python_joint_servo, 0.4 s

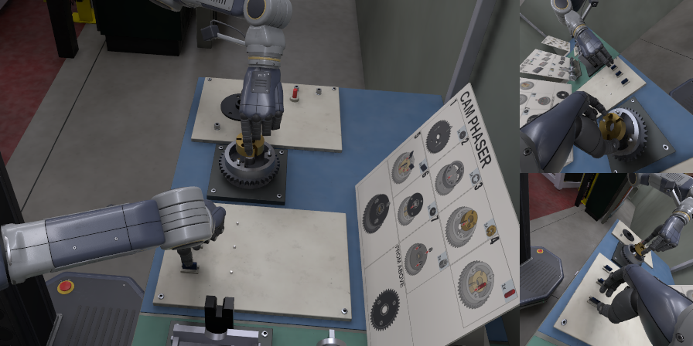R joints 76 59 -103 98 92 -68 -71, 370 -197 52, 0 0 -100, 0 100 0, 17, tips 15 31 125, 24 63 125, 6 63 125, -10 40 66, -21 39 60. L joints 38 49 -75 87 76 -76 -53, 450 52 88, 0 0 -100, 1 100 0, 32, tips 15 -14 124, 15 -77 125, 6 -45 63, -10 -43 56, -22 -41 51. Torso joints 705. Base. Camera 487 -793 802, -1 73 -69, 100 6 4
right.servo_j([1.323, 1.025, -1.797, 1.713, 1.605, -1.181, -1.238])
right.gripper.move(0.017)
right.move_thumb(0.015, 0.031, 0.125)
right.move_index(0.024, 0.063, 0.125)
right.move_middle(0.006, 0.063, 0.125)
right.move_ring(-0.010, 0.040, 0.066)
right.move_little(-0.021, 0.039, 0.060)
left.servo_j([0.665, 0.858, -1.303, 1.512, 1.333, -1.324, -0.921])
left.gripper.move(0.032)
left.move_thumb(0.015, -0.014, 0.124)
left.move_index(0.015, -0.077, 0.125)
left.move_middle(0.006, -0.045, 0.063)
left.move_ring(-0.010, -0.043, 0.056)
left.move_little(-0.022, -0.041, 0.051)
torso.move(0.705)
base.move(0.000, 0.000, 0.000)

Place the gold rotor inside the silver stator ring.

right.move_ring(-0.010, 0.041, 0.065)
left.servo_j([0.668, 0.837, -1.312, 1.494, 1.319, -1.306, -0.941])
left.gripper.move(0.017)
left.move_thumb(0.015, -0.032, 0.122)
left.move_index(0.017, -0.058, 0.121)
left.move_middle(0.007, -0.044, 0.063)
left.move_little(-0.021, -0.041, 0.051)
